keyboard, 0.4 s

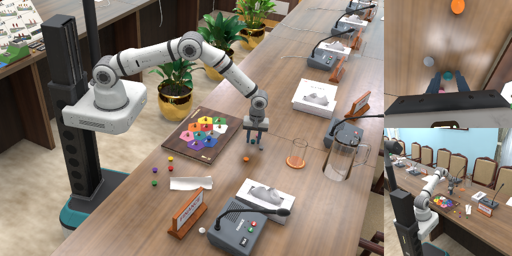R 317 1089 1393, 0 100 0, -99 0 14, 36. Base. Camera 1105, 2 59 81, 100 -3 0

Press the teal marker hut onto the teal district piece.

> x36
